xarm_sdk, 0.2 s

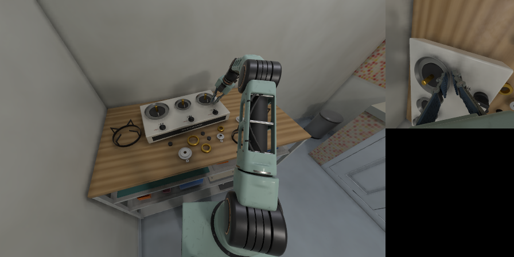R 734 -41 962, 24 28 -93, -60 -71 -37, 15. Camera -2 133 1513, 66 -2 -75, -3 -100 0
arm.set_servo_cartesian([734.3, -41.4, 962.1, -158.2, -0.1, -40.1])
arm.set_gripper_position(95)

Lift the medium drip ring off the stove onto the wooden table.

arm.set_servo_cartesian([735.2, -41.0, 959.3, -158.2, -0.2, -40.1])
